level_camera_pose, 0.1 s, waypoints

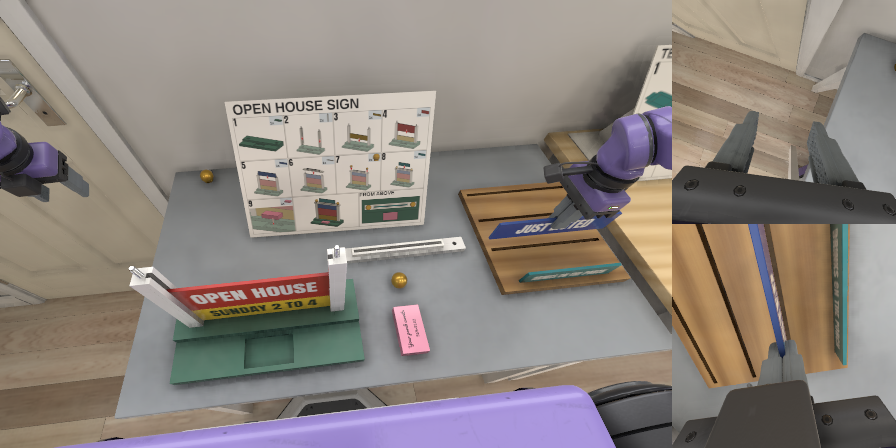R 453 509 351, 0 100 0, 11 0 -99, 5. L -515 440 373, -18 95 26, 96 11 27, 54. Base. Head -6 56. Camera 1383, 0 83 56, 100 0 0
R613627338500600500511500401005 L371610343482595526596511527054 B500500500 E500500

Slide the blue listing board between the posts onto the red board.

R576612336500600500512500401000 E502499
